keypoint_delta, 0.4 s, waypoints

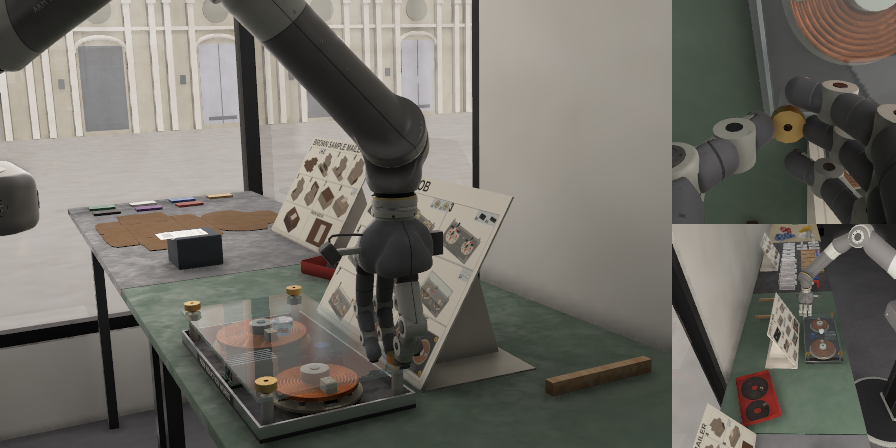R 69 357 972, 0 100 -1, -28 1 96, 20, tips 0 -19 175, 30 9 175, 0 24 179, -30 12 175. Base. Camera 1292, -1 19 98, 100 4 0

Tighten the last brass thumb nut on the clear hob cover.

R499501502474500518526500482t500512496i500502501m500486496r500501501 B500500500
